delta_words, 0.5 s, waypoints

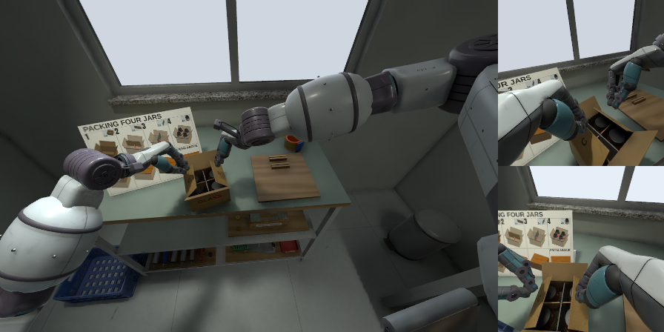R -114 466 479, -47 86 -17, -12 13 98, 0, tips 20 50 153, 25 64 155, 9 54 84. L -234 462 434, 46 87 17, -4 21 -98, 0, tips 20 -53 153, 30 -65 155, 6 -63 154. Base. Head -14 46. Camera 1499, 0 72 70, 100 0 0

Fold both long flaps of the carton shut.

R left 37 up 11 away 83 tipnear 1 ccw 3 tipleft 7t503514495i502486495m500501497 L right 18 near 1 tipaway 6 cw 20 tipleft 9 open 73t501545501i500461500m499460501 B500500500 E500499
